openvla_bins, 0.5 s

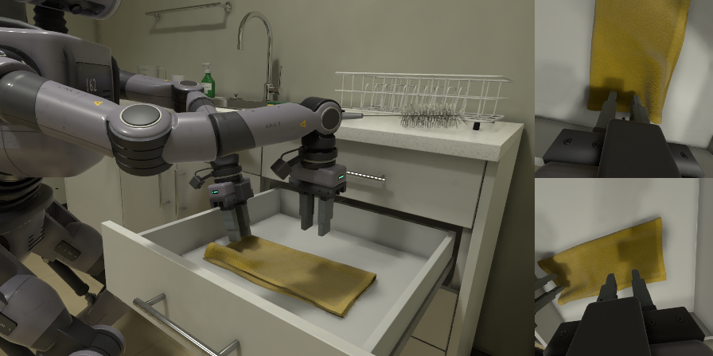R 92 90 679, 1 94 33, 76 20 -62, 28. L -63 126 803, 19 98 9, -57 19 -80, 26. Camera 998, 5 -96 -26

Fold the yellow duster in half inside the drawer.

128 128 128 128 128 128 76 128 143 133 128 127 128 43
